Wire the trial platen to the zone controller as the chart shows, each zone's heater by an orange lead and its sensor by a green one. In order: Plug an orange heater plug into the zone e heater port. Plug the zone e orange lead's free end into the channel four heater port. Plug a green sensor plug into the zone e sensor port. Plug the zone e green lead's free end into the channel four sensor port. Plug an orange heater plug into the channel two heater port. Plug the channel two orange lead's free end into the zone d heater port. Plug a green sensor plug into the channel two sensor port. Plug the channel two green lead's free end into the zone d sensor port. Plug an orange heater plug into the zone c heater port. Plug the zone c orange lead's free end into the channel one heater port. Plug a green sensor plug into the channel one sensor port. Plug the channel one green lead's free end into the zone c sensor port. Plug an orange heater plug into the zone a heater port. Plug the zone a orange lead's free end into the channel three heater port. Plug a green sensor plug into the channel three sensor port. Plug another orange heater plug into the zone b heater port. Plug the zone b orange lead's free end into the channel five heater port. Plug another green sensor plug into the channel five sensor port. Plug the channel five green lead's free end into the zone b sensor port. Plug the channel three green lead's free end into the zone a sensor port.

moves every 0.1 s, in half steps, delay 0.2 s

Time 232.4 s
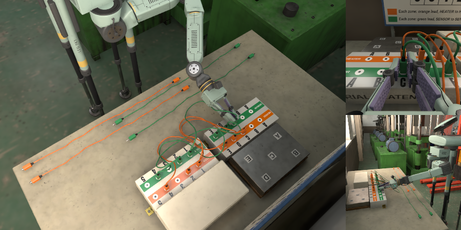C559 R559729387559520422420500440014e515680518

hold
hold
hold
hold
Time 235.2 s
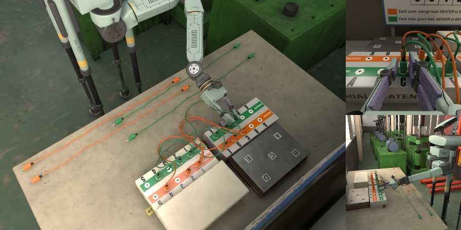C559 R559729388559520422420500440021e515680518

R488496515
R480490528
R476486536
R471476539
R472470533
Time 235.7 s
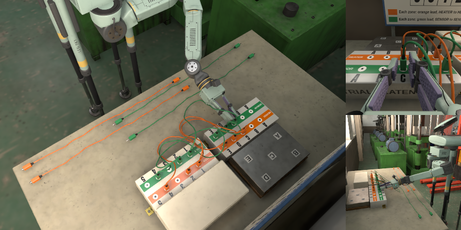C559 R557728391559520422420500440021e514679521

R480474523
R488484515
R496492505
hold
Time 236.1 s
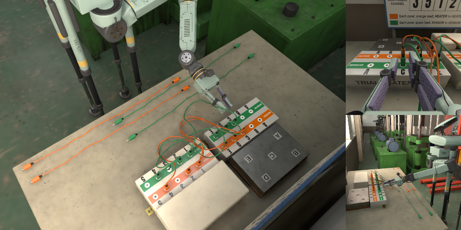C559 R551723398559520422420500440021e508673528

hold
hold
R499494506499500498500
R495486511496500498500
R491478516488502493500
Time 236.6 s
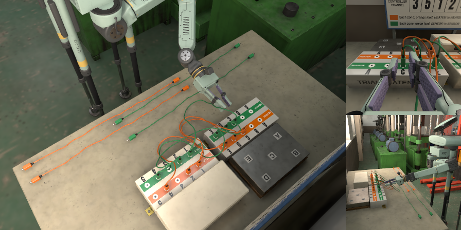C559 R551722398559520422420500440021e507673529

R490472517481504489500
R488472518472504487500
R483472518467506486500e476626550
R479474519466510489500e463640549
